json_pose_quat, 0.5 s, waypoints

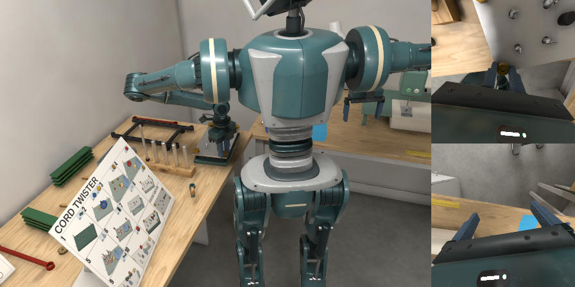R 273 -332 166, 0 0 -100, 0 100 0, 110. L 255 202 63, -1 0 -100, 71 -71 0, 25. Base. Camera -903 210 869, 84 2 -55, -3 -100 -7
{"right": {"position": [0.273, -0.332, 0.166], "rotation": [0.000, 0.000, 1.000, 0.000], "gripper": 0.110}, "left": {"position": [0.255, 0.202, 0.063], "rotation": [0.001, -0.923, -0.384, 0.003], "gripper": 0.025}, "base": [0.000, 0.000, 0.000]}

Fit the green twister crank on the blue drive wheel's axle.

{"left": {"position": [0.255, 0.202, 0.067], "rotation": [0.000, -0.924, -0.381, 0.005], "gripper": 0.034}, "base": [-0.001, 0.000, 0.000]}
